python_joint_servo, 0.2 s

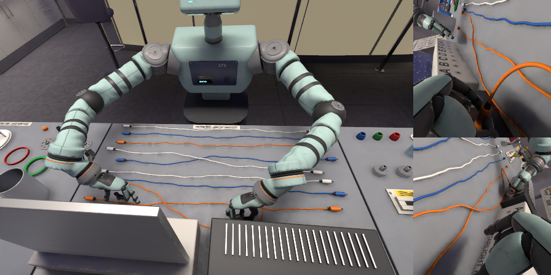R joints 70 61 -40 74 130 -87 -46, 622 -254 57, 26 0 -97, 2 100 0, 61, tips 13 -11 103, 13 89 104, 5 37 62. L joints 79 47 -54 76 111 -63 -44, 658 103 38, 43 -1 -90, 0 100 -1, 3, tips 16 -28 90, 16 -48 92, 6 -38 53. Torso joints 176. Base. Camera 858 60 634, -65 -10 -75, -8 99 -6
right.servo_j([1.222, 1.057, -0.707, 1.297, 2.273, -1.519, -0.806])
right.gripper.move(0.061)
right.move_thumb(0.013, -0.011, 0.103)
right.move_index(0.013, 0.089, 0.104)
right.move_middle(0.005, 0.037, 0.062)
left.servo_j([1.376, 0.827, -0.947, 1.326, 1.934, -1.105, -0.776])
left.gripper.move(0.003)
left.move_thumb(0.016, -0.028, 0.090)
left.move_index(0.016, -0.048, 0.092)
left.move_middle(0.006, -0.038, 0.053)
torso.move(0.176)
base.move(0.000, 0.000, 0.000)

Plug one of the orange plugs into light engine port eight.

right.servo_j([1.224, 1.055, -0.707, 1.293, 2.273, -1.520, -0.807])
left.servo_j([1.380, 0.819, -0.945, 1.306, 1.939, -1.110, -0.788])
left.gripper.move(0.000)
left.move_thumb(0.017, -0.041, 0.083)
left.move_index(0.018, -0.035, 0.084)
